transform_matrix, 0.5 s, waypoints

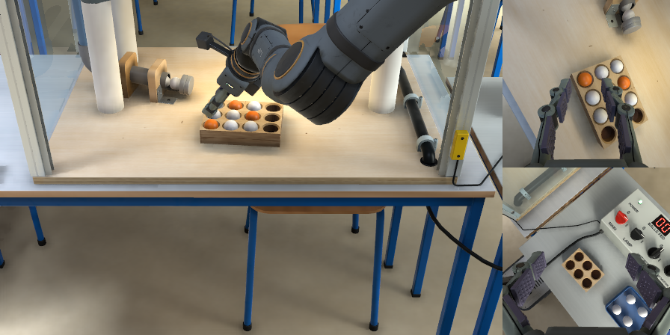R 521 -232 239, 32 46 -83, 75 -66 -7, 106. L 509 552 111, 48 40 -78, 85 -45 28, 44. Camera -640 479 769, 81 0 -58, 0 -100 0
right matrix: 0.581 0.747 0.324 0.521 0.595 -0.661 0.457 -0.232 0.555 -0.072 -0.828 0.239; gripper: 0.106
left matrix: 0.241 0.845 0.477 0.509 0.796 -0.453 0.401 0.552 0.555 0.283 -0.782 0.111; gripper: 0.044

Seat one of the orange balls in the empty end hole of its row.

right matrix: 0.580 0.747 0.324 0.520 0.595 -0.661 0.458 -0.232 0.556 -0.073 -0.828 0.239
left matrix: 0.560 0.646 0.519 0.537 0.475 -0.764 0.437 0.564 0.679 0.002 -0.734 0.094
